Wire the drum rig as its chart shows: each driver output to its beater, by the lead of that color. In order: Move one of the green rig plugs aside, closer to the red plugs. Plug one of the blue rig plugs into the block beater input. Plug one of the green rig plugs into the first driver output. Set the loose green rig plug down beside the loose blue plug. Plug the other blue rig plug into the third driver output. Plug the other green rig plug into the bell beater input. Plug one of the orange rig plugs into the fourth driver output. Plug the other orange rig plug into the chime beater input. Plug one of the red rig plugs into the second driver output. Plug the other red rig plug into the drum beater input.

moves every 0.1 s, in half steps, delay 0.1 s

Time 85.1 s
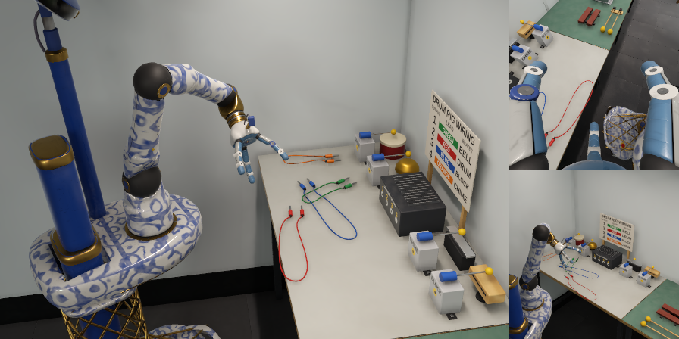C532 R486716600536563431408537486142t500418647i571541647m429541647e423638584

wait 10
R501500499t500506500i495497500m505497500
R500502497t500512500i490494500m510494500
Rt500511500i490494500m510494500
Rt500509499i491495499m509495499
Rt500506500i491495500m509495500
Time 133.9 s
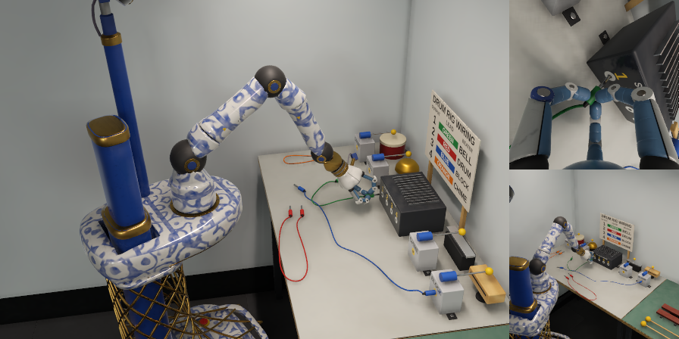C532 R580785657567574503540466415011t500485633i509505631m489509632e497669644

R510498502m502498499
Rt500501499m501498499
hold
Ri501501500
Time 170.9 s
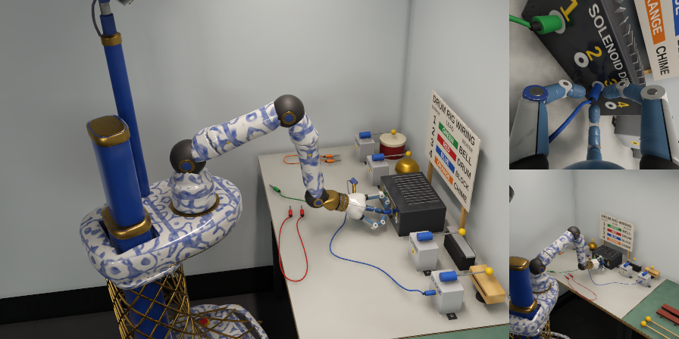C532 R589785631593536509527453416029t500478633i519511633m481511633e509684624

hold
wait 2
R499500499
R499502499t500502500i499500500
Rt500504498i496498498m503498498
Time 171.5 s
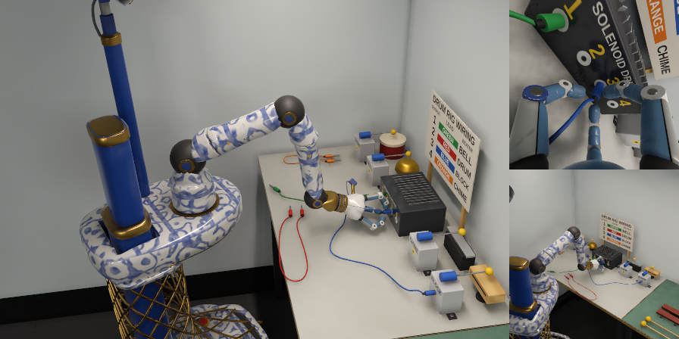C532 R588786631593536509527453416029t500478633i519511633m481511633e509684624

R500502500t500502500i498499500m501499500
Rt500503498i496498498m503498498
Rt500501501i499499501m501499501
Rt500504501i496498501m505497501
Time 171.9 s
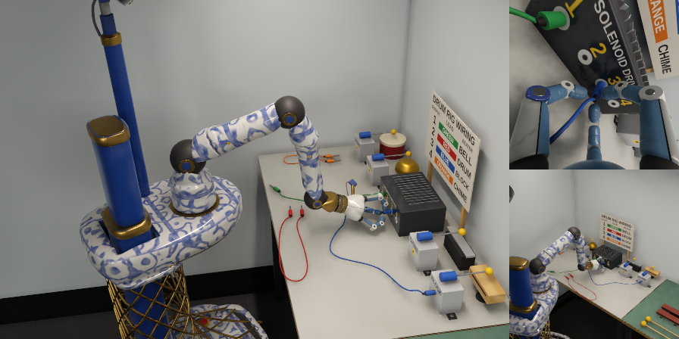C532 R588786631593536509527453416023t500481632i517510632m483510632e509685624

Rt500503501i497498501m503498501
Rt500504500i500499500m504498500
Rt500504500i501500500m504497500
Rt500504500i501500499m504498500
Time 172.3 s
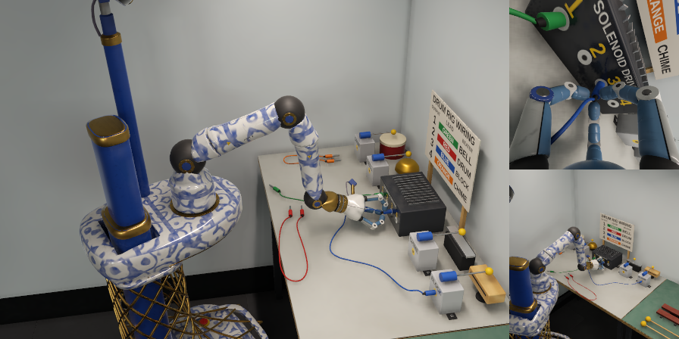C532 R588786631593536509527453416017t500484633i515509633m486508632e509685624

Rt500503498i493496496m504498497
Rt500503497i492495496m504498496
Rt500502498m503498497
Ri493496497m502499499
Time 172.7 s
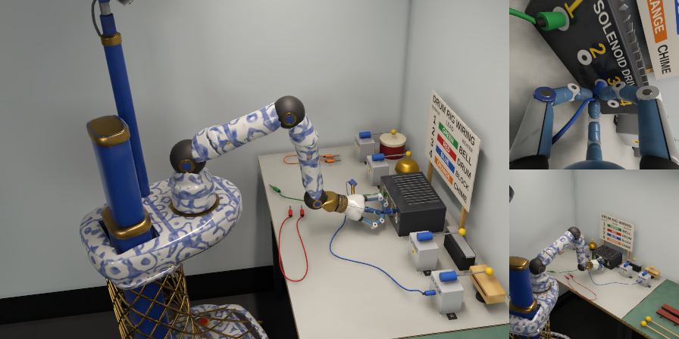C532 R588786631593536509527453416011t500488632i515509632m490506631e509685624

Rm503498499
Rt500503498i492496496
R500502500t500504498i491495495m504498498
Rt500504497i490495494m505497497
R503502500t500505497i489494494m506497496
R504502499t500506496i488494493m507496495
R508502500i487493492
R514502501m508496495
Rt500507495i486493491m509495494
Rt500508495i486492492m510495493
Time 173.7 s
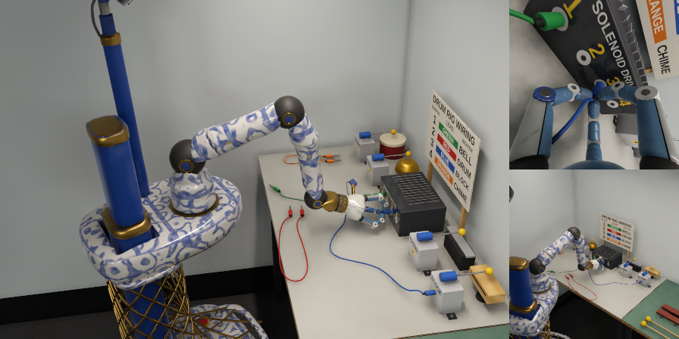C532 R588786631593536509527453416009t500488632i514508632m491505631e509685624

hold
Rt500509494i485492491m511494492
R511502501
R514502501t500510494i484491490m512494491
R518502502t500511493i483491489m513493490
hold
Ri482490488m514493489
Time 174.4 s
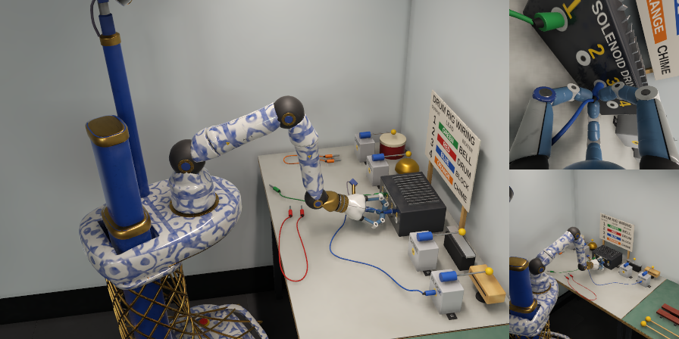C532 R588786631593536509527453416009t500488631i514508631m491504631e509685624

Rt500512492i481489487m515492488
hold
R517500501t500513491i480489486m516492487
R511502501
R503502500
R500502500
R497502500t500512491i481489486
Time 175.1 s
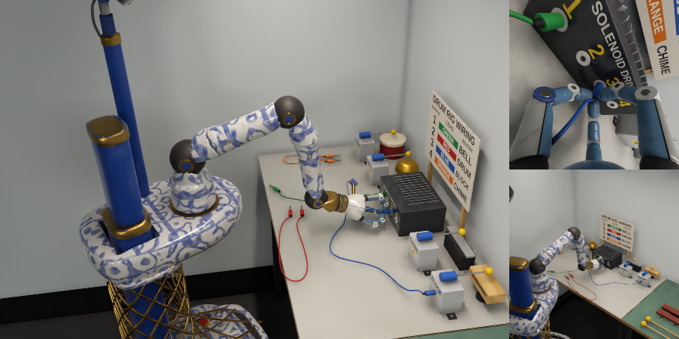C532 R588786631593536509527453416009t500488632i514508632m491504631e509685624

Rt500509494i485491490m511494491
R497502500t500501498i493496496m503499497
Rt500496500i499500500m496503500
Rt500495500i501500500m495504501
Rt500495501m494504502
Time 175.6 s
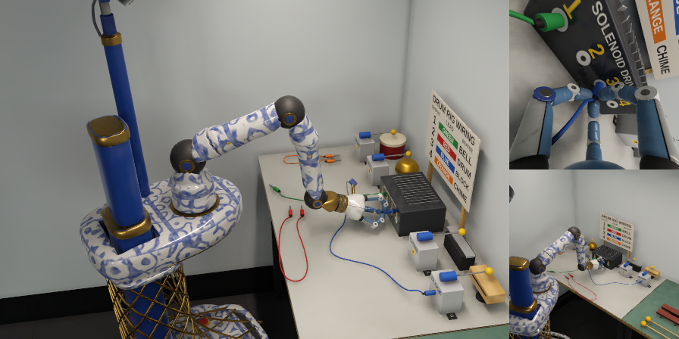C532 R588786631593536509527453416010t500488632i514508632m491505631e509685624

Ri501501500m496503501
R496496498501500501500t500494501i505503500m494504501
R490488498500500506500t500495500i506504500m495503500
R485474498499500514500i504502500
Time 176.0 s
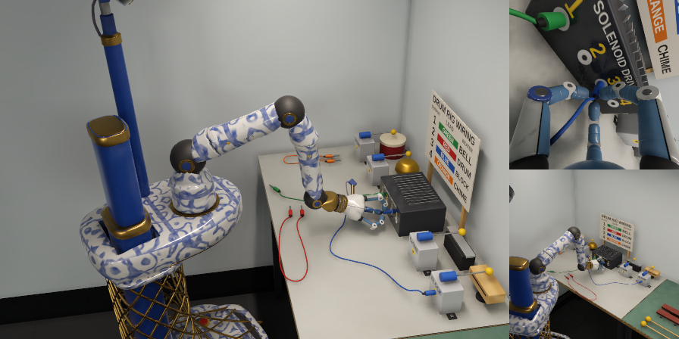C532 R587786631593536509527453416020t500482633i516509633m485509633e509684623

R477464499498498521500i501501500
R473466500498490518500
R470474503499480514500
R463482509499470511500
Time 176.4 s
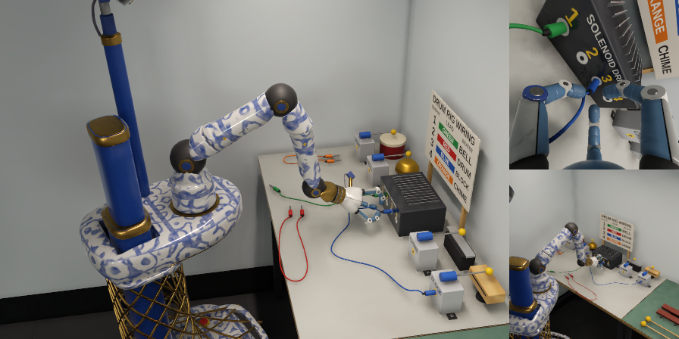C532 R583780631588547511535455417029t500478633i519511633m481511633e503673622

R454484518498464510500e475468469
R449488522497462508500
R448490526497460508500
R448492529500460508500
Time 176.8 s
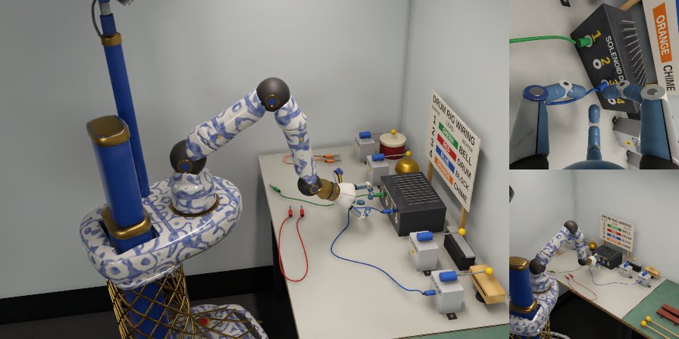C532 R573777635579553530556457429028t500478633i519511633m481511633e498666616

R446492533500458508500
R445496534498458507500
R445496534497460506500
R445498534497460506500
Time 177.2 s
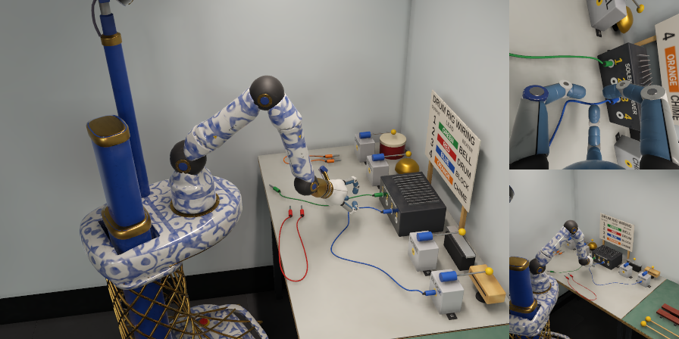C532 R563776641567557547573458446028t500478633i519511633m481511633e494663611

R444498537497458506500
R444500537497458506500
R446500538497460506500
R446500538496460504500
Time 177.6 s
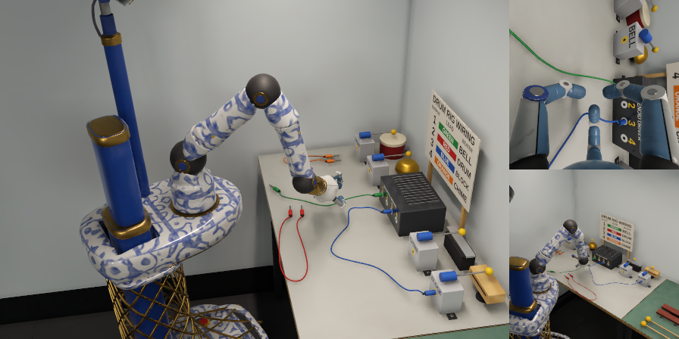C532 R551775648550561561587460470028t500478633i519511633m481511633e492660609

R446502538496460504500
R446502538496458504500
R447504540496458504500
R447504540496458504500
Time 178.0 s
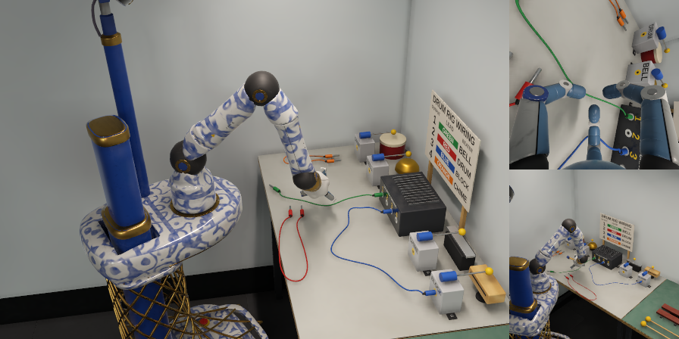C532 R538776657527566571592461501028t500478633i519511633m481511633e491659612

R449504539494460503500
R450506537494460503500
R451506539494460503500
R453508537494460500500
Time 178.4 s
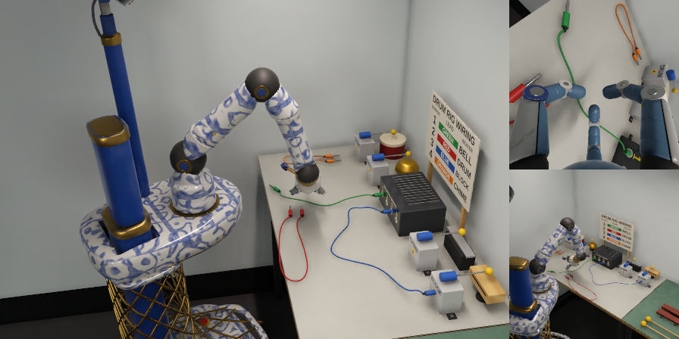C532 R526777666505569572588463529028t500478633i519511633m481511633e492659617

R453510534494460500500
R454510533493460501500
R459512532492462500500
R463514531493462498500
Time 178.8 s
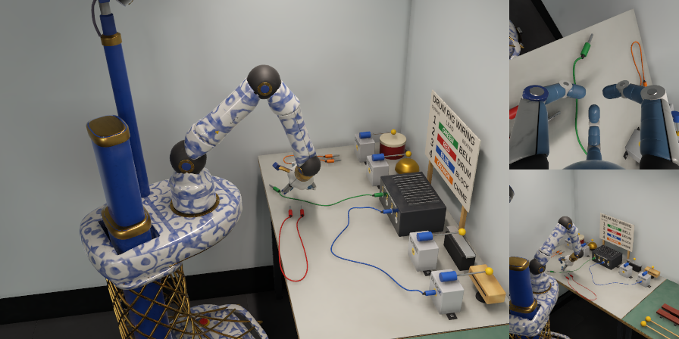C532 R516779673485572567576465555028t500478633i519511633m481511633e493660625

R466516528492462497500
R475518520492466497500
R482516513493472498500
R491512508496482498500
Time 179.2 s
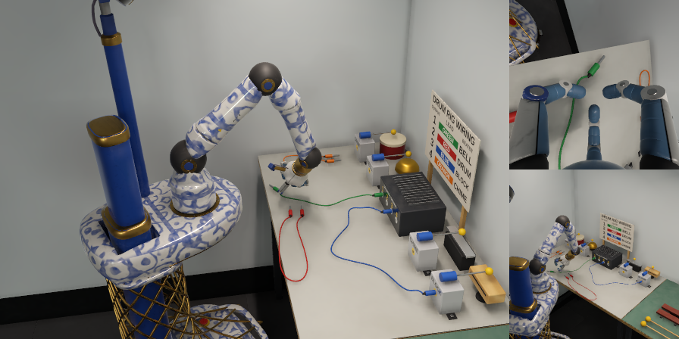C532 R508783679470577557558468575028t500478633i519511633m481511633e494662633

R496508504497490497500
hold
hold
hold
